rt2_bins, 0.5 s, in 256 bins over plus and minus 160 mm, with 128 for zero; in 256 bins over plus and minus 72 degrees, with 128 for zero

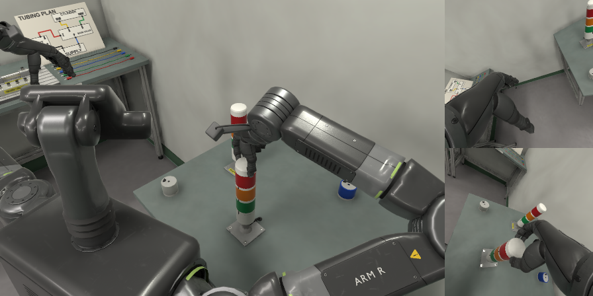R 380 -78 249, -1 0 -100, 71 71 -1, 42, tips 14 19 124, 24 76 125, 6 75 125, -10 41 61, -21 40 55. L 337 502 359, 0 0 -100, -100 0 0, 96, tips 15 12 123, 21 -106 124, 4 -106 125, -13 -107 122, -28 -104 102. Base. Camera -108 -324 732, 66 42 -62, 50 -86 -5

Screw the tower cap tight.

0 128 128 128 128 128 26 182 128 119 131 128 134 130 128 132 129 128 129 125 127 129 126 128 128 128 128 128 128 0 128 128 128 128 128 128 128 128 128 128 128 128 128 128 128 128 128 128
